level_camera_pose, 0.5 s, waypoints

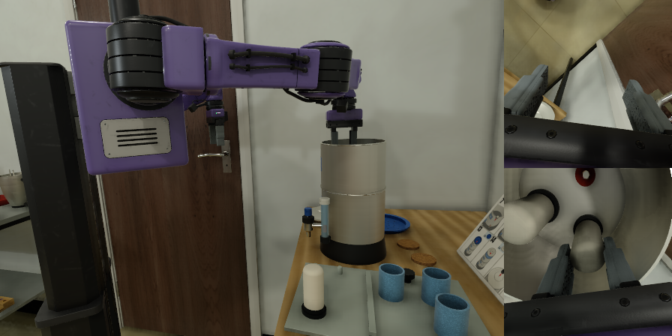R 262 116 836, 0 100 0, -99 0 16, 39. L -140 86 1110, 0 100 0, -37 0 93, 94. Base. Camera 398, -1 17 98, 100 6 0
R566529459500600500401500516039 L465521528500600500463500593094 B500500500

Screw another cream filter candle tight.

R565529459500600500400500508036
